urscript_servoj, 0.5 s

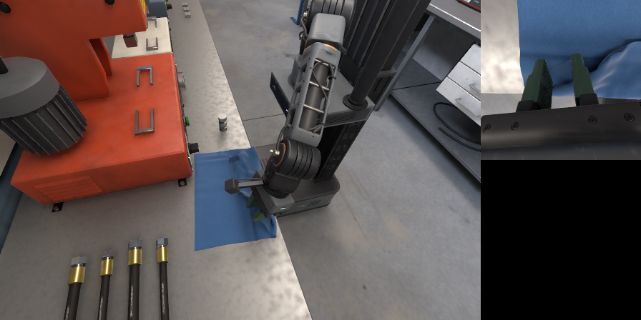R joints -59 51 68 -22 50 -116, 424 507 50, 36 5 -93, 14 -99 0, 26. Torso joints 504. Camera 525 728 578, -15 -58 -80, -97 24 1
servoj([-1.0347, 0.8951, 1.1792, -0.3871, 0.8642, -2.0272])
rq_move(185)
set_torso([0.504])

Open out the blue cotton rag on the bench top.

servoj([-1.0728, 0.9008, 1.2772, -0.6214, 0.7350, -1.7925])
